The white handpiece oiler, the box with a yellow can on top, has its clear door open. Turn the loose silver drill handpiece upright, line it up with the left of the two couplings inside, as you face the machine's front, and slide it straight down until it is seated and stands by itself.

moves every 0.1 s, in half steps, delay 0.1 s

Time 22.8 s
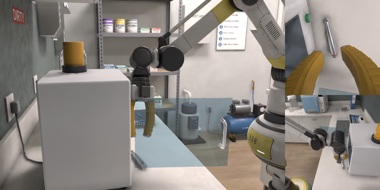C513 R494580448498595470592513537034e585464488

R499524492
R497538486500498500500
R499548484
R499552484500498500500
R499552484500496500500
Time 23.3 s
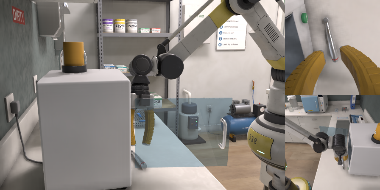C513 R493588446499595470592513538031e581468486

R499542486
R499528490
R500514496
hold
hold
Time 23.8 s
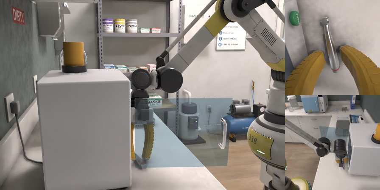C513 R493598442499595469591513539031e576474483

hold
R500500500500500500469
hold
hold
hold
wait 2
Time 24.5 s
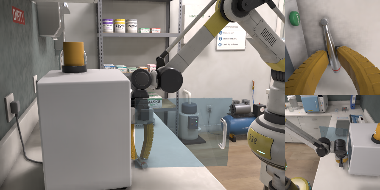C513 R493598443499595469591513539018e576474483

hold
hold
R500478500502496504500
R500456498507492509500
R502440496512488519500
R499432494514482525500
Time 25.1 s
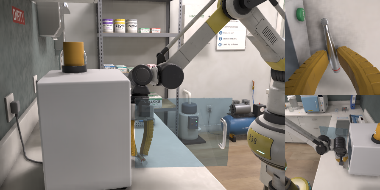C513 R493593442497596472589515542017e579471483

R499438492514480527500
R497448492517482529500
R497456490517482529500
R499458490517482529500
R499464490517480529500
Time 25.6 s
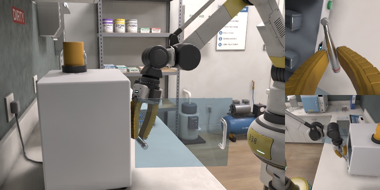C513 R492577440477596484575528560017e593459482

R499470490515480529500
R499474488514482527500
R499476488516482527500
R499478488517482529500
R499482486517482529500
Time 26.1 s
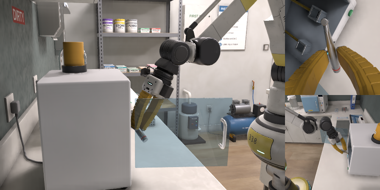C513 R492569438457590491556534576017e603453480

R499486486516482527500
R499488486516480527500
R499490486516480527500
R499492486515482529500
R499494484515482529500
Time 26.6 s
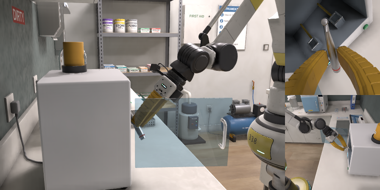C513 R492565434434575495529532590017e607452478

R499494484516480527500
R499494484516480527500
R498496482517482529500
R496498482516482527500
R492498483516482527500
